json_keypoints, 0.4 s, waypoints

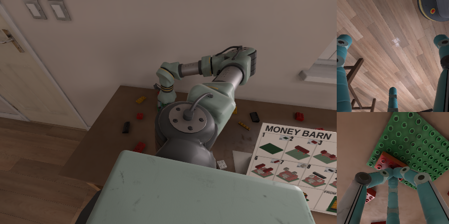R 157 -593 804, 1 0 -100, -91 -42 0, 0, tips 0 -7 146, 7 4 146, -7 4 146. L 49 608 1048, 0 0 -100, 0 -100 0, 142, tips 0 82 147, 71 -41 147, -71 -41 147. Base. Head -78 47. Camera 38 -76 1364, 14 -66 -73, -98 -21 0
{"right": {"points": [156.1, -592.9, 924.1, 165.8, -589.2, 804.1, 147.7, -597.6, 804.0], "thumb": [0.0, -6.6, 145.7], "index": [6.8, 4.0, 145.8], "middle": [-6.8, 4.4, 145.8]}, "left": {"points": [48.9, 608.6, 1168.0, 48.6, 527.4, 1048.1, 48.9, 689.5, 1047.8], "thumb": [0.0, 82.0, 146.6], "index": [71.1, -41.0, 146.5], "middle": [-71.1, -41.0, 146.5]}, "base": [0.0, 0.0, 0.000], "head": [-1.357, 0.824]}

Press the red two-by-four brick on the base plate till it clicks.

{"right": {"points": [155.6, -593.0, 903.6, 164.9, -589.0, 783.6, 146.8, -597.4, 783.6], "thumb": [0.0, -6.2, 145.6], "index": [2.8, 1.0, 143.8], "middle": [-1.8, -2.2, 143.9]}, "left": {"points": [49.1, 609.5, 1167.8, 48.8, 528.1, 1048.0, 49.1, 690.2, 1047.6]}, "base": [0.0, 0.1, 0.000]}
